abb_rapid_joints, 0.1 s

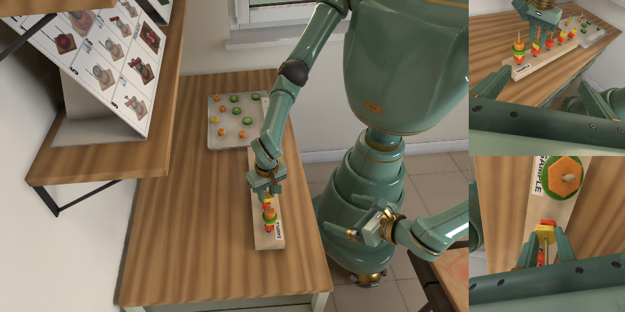R joints 53 -2 -48 44 66 -102 -13, 539 -66 867, 0 0 -100, 98 -21 0, 27. L joints 32 33 -28 76 128 -89 -55, 486 162 972, 5 -89 -45, -100 -5 0, 110. Torso joints 430. Camera 986 400 1719, -41 -56 -72, -77 64 -6
T_ROB_R: MoveAbsJ [53.3,-2.1,-48.2,44.4,65.5,-102.2,-13.0], vmax, fine, tool0;
T_ROB_R: g_MoveTo 27.2;
T_ROB_L: MoveAbsJ [31.9,33.1,-28.2,75.8,128.4,-88.9,-55.4], vmax, fine, tool0;
T_ROB_L: g_MoveTo 110.0;
Set_torso [430.1];

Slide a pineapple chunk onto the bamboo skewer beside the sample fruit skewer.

T_ROB_R: MoveAbsJ [53.3,-2.0,-48.2,44.5,65.5,-102.2,-13.0], vmax, fine, tool0;
T_ROB_R: g_MoveTo 24.4;
